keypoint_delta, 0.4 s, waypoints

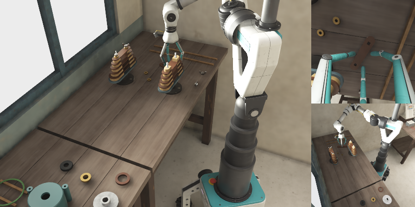R 58 1016 1614, 0 100 0, 73 0 69, 57, tips 0 -35 199, 30 17 199, -30 18 200. Base. Camera 1051, -2 63 78, 100 3 0

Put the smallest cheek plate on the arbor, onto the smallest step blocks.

R500524500496500497504501502t500500500i500500500m500500500 B500500500
